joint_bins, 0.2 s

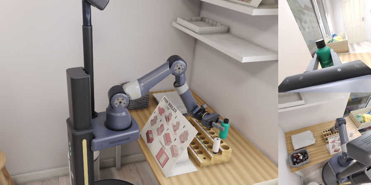R joints 14 65 84 -114 77 -28, 560 -334 209, 22 -98 2, -98 -22 -1, 39. Torso joints 534. Base. Camera -482 -1271 1034, 42 80 -44, 89 -45 4

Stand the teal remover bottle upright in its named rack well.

134 136 119 123 125 129 77 128 128 128 128
